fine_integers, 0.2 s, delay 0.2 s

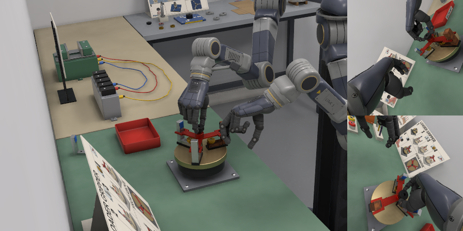R 516 171 1010, 0 1 -100, 70 71 1, 14, tips 15 26 124, 16 68 125, 6 44 69, -10 40 61, -21 39 55. L 469 360 1043, 33 13 -94, -83 51 -22, 46, tips 15 -16 124, 24 -77 125, 6 -77 125, -10 -40 66, -22 -39 60. Base. Camera 921 1373 1673, -24 -87 -44, -95 30 -8
51619,17141,100983,-11935,-29058,-126,1428,1506,2636,12400,1561,6755,12487,633,4374,6886,-951,3992,6086,-2091,3948,5519,46936,36001,104314,-13971,24082,-775,4567,1496,-1632,12437,2387,-7723,12524,578,-7676,12534,-985,-4031,6606,-2151,-3930,5956,0,0,0

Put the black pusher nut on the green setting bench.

51681,17143,101325,-11936,-29059,-128,54,1516,3374,12230,1576,6001,12357,634,4374,6542,-950,4090,5744,-2108,4061,5235,46934,36002,104313,-13972,24083,-776,4593,1505,-1611,12438,2384,-7700,12534,580,-7635,12489,-994,-4063,6613,-2103,-3923,5939,4,1,0
